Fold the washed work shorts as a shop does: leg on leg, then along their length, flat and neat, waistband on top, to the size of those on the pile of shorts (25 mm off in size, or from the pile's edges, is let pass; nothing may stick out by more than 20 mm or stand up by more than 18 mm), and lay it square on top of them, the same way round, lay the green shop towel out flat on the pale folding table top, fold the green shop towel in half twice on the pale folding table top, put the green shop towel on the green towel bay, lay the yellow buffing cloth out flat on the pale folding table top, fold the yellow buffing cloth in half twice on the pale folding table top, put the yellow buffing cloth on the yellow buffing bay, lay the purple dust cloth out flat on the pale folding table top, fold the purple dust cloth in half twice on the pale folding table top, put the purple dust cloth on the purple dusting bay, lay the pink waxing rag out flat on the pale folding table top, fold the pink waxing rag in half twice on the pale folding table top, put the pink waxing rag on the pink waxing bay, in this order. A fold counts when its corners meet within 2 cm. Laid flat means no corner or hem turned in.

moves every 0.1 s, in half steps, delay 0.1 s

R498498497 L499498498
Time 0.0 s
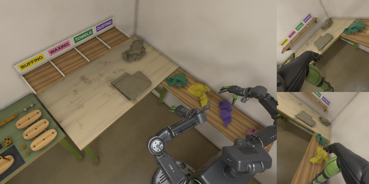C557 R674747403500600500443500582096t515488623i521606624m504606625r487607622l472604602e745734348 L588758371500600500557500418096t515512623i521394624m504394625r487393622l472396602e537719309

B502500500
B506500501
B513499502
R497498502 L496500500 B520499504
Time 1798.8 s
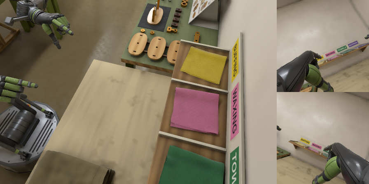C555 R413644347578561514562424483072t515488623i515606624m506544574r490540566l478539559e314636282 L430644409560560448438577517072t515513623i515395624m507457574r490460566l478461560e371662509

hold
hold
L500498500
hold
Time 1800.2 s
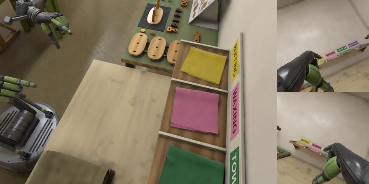C555 R412643347578561514562424483072t515488623i515606624m506544574r490540566l478539559e314636282 L429643409560560447438577517072t515513623i515395624m507457574r490460566l478461560e371662509

done
